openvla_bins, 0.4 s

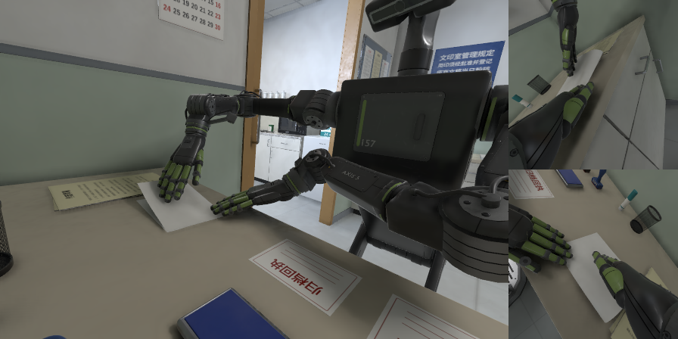R -158 43 635, 7 89 44, -36 44 -82, 29, tips 56 104 75, 26 143 98, 5 153 103, -18 144 98, -40 123 85. L -4 139 584, -29 92 26, 96 28 8, 30, tips 56 -104 75, 27 -144 97, 4 -154 101, -18 -145 98, -40 -124 84. Camera 1055, 6 -97 -23

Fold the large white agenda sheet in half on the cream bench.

144 128 158 86 141 150 78 128 128 128 128 128 128 127 128 127 128 128 128 128 128 128 128 128 129 128 128 128 81 128 128 128 128 128 128 128 127 125 128 128 128 128 128 128
